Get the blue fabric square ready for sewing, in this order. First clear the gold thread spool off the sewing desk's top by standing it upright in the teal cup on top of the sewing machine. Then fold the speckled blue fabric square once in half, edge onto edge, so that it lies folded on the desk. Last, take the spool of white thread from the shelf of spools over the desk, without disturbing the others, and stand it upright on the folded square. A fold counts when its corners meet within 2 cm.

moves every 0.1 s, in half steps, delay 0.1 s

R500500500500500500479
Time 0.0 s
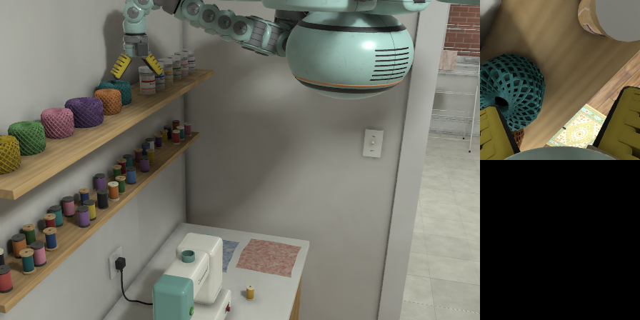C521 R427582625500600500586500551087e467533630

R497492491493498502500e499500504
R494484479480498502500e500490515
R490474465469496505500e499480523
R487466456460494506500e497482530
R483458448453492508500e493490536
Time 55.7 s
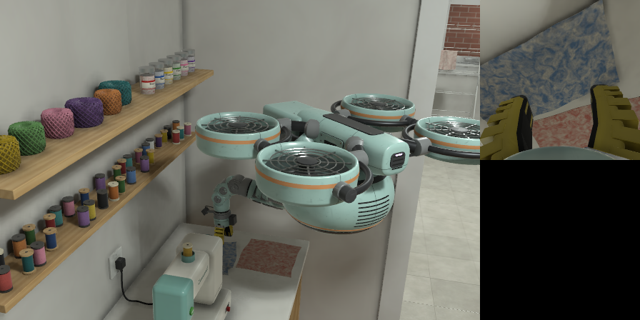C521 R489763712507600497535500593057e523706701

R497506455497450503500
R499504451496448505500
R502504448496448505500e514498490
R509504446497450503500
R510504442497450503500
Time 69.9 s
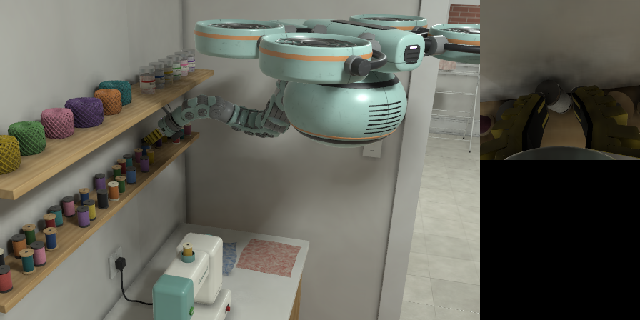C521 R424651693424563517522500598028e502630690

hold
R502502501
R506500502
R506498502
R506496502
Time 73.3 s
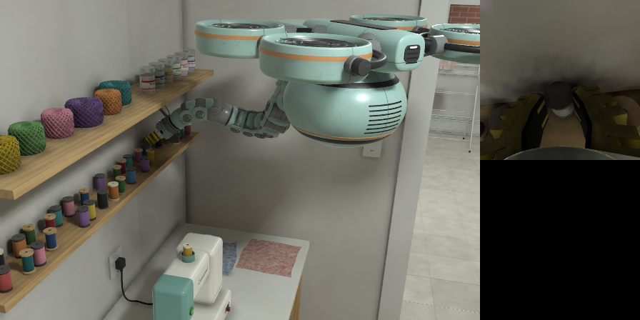C521 R422653694424562517522500598028e501631689

hold
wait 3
R499504502
R499506502
R501508503
R499510502
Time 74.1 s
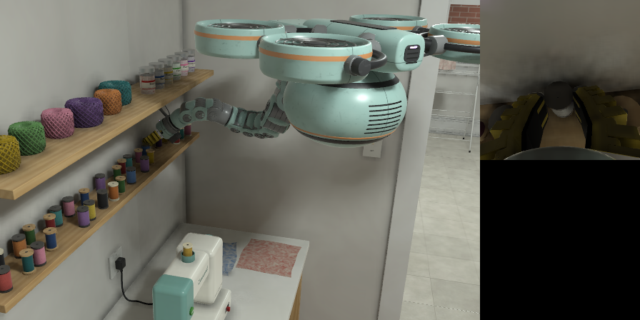C521 R422653694424562517522500598029e501631689

R499510504499502497500
R499506502
hold
hold
R499504502500500500490
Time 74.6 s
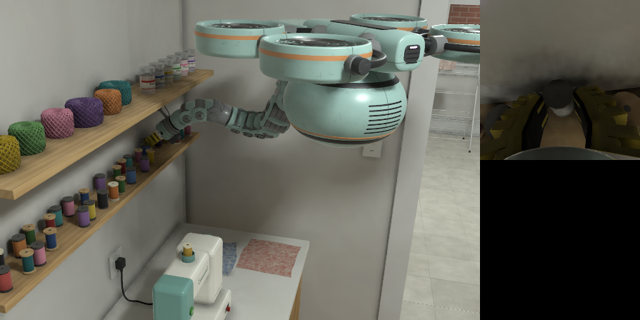C521 R422655694424563517522500597029e501632689

hold
hold
hold
R499502502501500498490
R499502502501500498490
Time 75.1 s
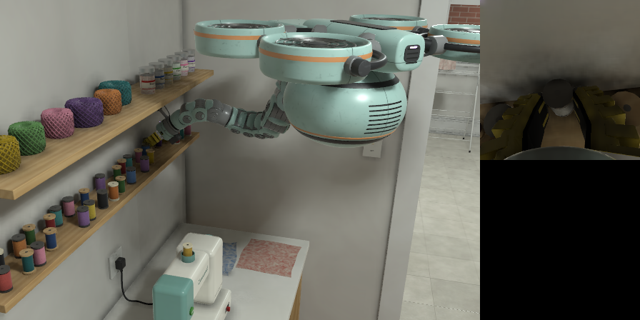C521 R422655694424563517522500597027e501632689

R497502501500500500490
R497504501500500500490
R497504501500500500490
R497504501500500500490
R504498499
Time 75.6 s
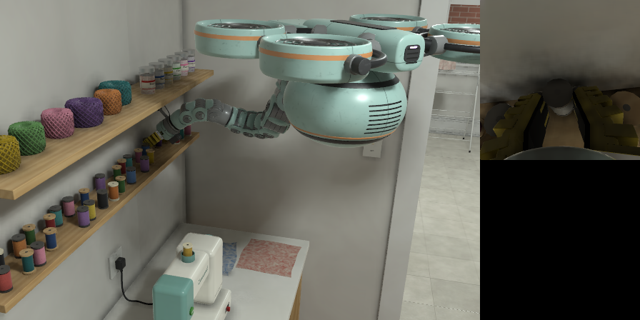C521 R422655694424563517522500598025e501632689

R511490497
R519484493500500500490
R523482493500500500490
R537486491500500500491
R550490488500500500491
